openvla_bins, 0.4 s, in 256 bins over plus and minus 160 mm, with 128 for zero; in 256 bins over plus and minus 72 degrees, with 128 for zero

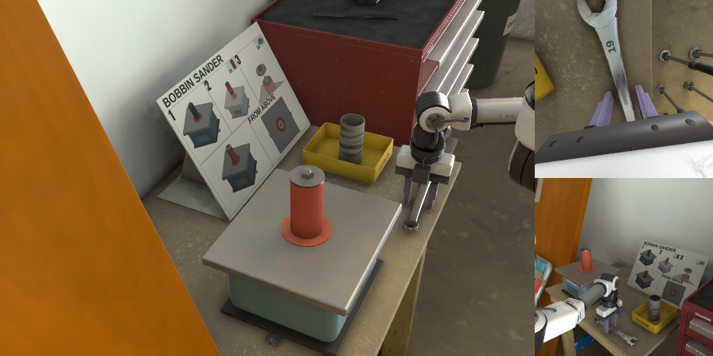R 331 48 1338, 3 79 61, 92 22 -32, 39. Base. Camera 877, -3 -79 -61

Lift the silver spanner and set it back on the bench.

128 128 128 128 128 128 0 128 128 128
